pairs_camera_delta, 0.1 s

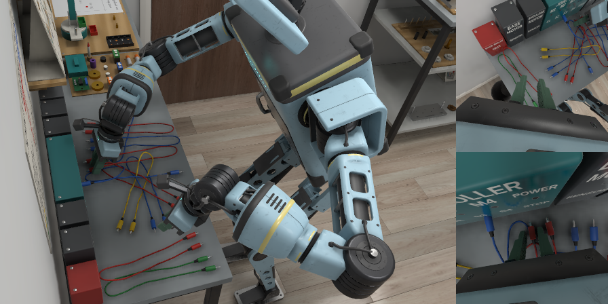R -377 41 1407, -45 70 55, -36 -71 61, 23. L -137 156 1116, -56 42 72, 39 -63 67, 23. Base. Camera 1110, 13 -68 -72

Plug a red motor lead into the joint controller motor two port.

R: position x=+0 y=+0 z=+0 grip=-21 | base forward=+0 left=+0 turn_left=+0.0
